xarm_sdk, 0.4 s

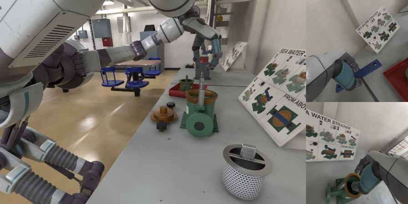R 729 55 228, 1 1 -100, 66 -75 0, 34, tips 21 31 153, 29 85 155, 6 85 155. L 861 516 242, 0 0 -100, -88 47 0, 23, tips 22 -36 153, 31 -79 154, 5 -79 154. Camera 574 -556 323, -8 92 -38, 100 7 -4
right.set_servo_cartesian([728.6, 54.9, 228.1, -180.0, -0.6, 41.5])
right.set_gripper_position(240)
right.move_thumb(21.2, 31.2, 153.1)
right.move_index(29.4, 85.4, 154.8)
right.move_middle(5.7, 85.1, 154.5)
left.set_servo_cartesian([861.2, 515.7, 241.8, -179.9, 0.2, -118.2])
left.set_gripper_position(161)
left.move_thumb(22.3, -36.2, 152.9)
left.move_index(30.5, -79.1, 154.4)
left.move_middle(5.4, -79.2, 154.3)

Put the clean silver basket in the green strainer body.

right.set_servo_cartesian([733.0, -50.5, 227.2, -179.9, -0.2, 25.9])
right.set_gripper_position(245)
right.move_thumb(21.3, 30.6, 153.1)
right.move_index(29.3, 85.5, 154.8)
right.move_middle(5.7, 85.5, 154.3)
left.set_servo_cartesian([859.7, 516.0, 244.8, -179.9, 0.3, -118.1])
left.set_gripper_position(54)
left.move_thumb(24.4, -56.2, 146.9)
left.move_index(30.1, -67.2, 150.9)
left.move_middle(6.5, -72.0, 151.4)
